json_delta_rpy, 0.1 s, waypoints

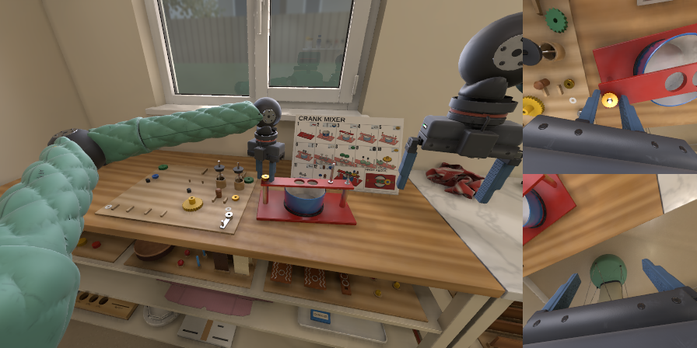R 556 -147 261, 0 0 -100, 0 -100 0, 110. L 714 246 123, 0 0 -100, -16 -99 0, 35. Base. Camera 146 34 460, 82 33 -48, 37 -93 0

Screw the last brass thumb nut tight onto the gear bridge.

{"right": {"position": {"x": -0.1, "y": 0.1, "z": 0.4}, "rotation": {"roll": 0.0, "pitch": -0.1, "yaw": 0.0}}, "left": {"position": {"x": 0.0, "y": 0.0, "z": 10.0}, "grip": 0.35}, "base": {"forward": -0.5, "left": -0.3, "turn_left": 0.0}}
